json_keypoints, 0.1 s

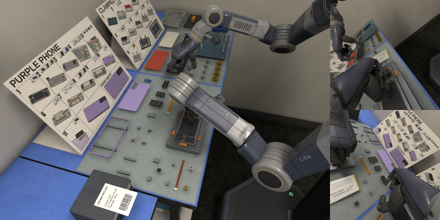R 531 -227 68, -1 0 -100, 84 55 0, 26, tips 16 18 106, 17 75 107, 6 44 75, -10 40 66, -21 39 60. L 442 -50 21, -1 1 -100, -1 100 1, 19, tips 17 -24 107, 17 -72 108, 7 -44 71, -10 -41 64, -21 -39 58. Base. Camera 346 537 636, 23 -67 -71, -95 -30 -3
{"right": {"points": [532.0, -227.7, 187.8, 512.0, -240.1, 67.8, 550.8, -214.8, 67.7], "thumb": [16.5, 18.2, 106.5], "index": [16.6, 75.4, 107.5], "middle": [6.2, 43.6, 74.7], "ring": [-9.9, 40.1, 66.4], "little": [-20.9, 39.1, 59.7]}, "left": {"points": [442.9, -50.6, 140.9, 441.7, -30.3, 21.0, 441.9, -69.6, 20.8], "thumb": [17.1, -23.5, 106.6], "index": [16.8, -71.8, 107.8], "middle": [6.6, -43.8, 71.3], "ring": [-9.9, -40.9, 63.8], "little": [-21.3, -39.4, 57.7]}, "base": [0.0, 0.0, 0.000]}

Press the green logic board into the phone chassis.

{"right": {"points": [531.9, -227.7, 187.8, 512.0, -240.0, 67.9, 550.6, -214.9, 67.7], "thumb": [16.2, 18.3, 106.8], "index": [16.6, 75.5, 107.4], "middle": [6.1, 43.6, 74.9], "ring": [-10.6, 40.0, 66.2], "little": [-21.0, 39.1, 59.2]}, "left": {"points": [443.1, -50.7, 145.3, 442.0, -30.5, 25.4, 442.3, -69.7, 25.2], "thumb": [17.1, -22.6, 106.6], "index": [16.4, -71.5, 107.2], "middle": [6.6, -43.8, 73.2], "ring": [-9.9, -40.9, 65.8], "little": [-21.3, -39.5, 58.7]}, "base": [0.1, 0.1, 0.000]}
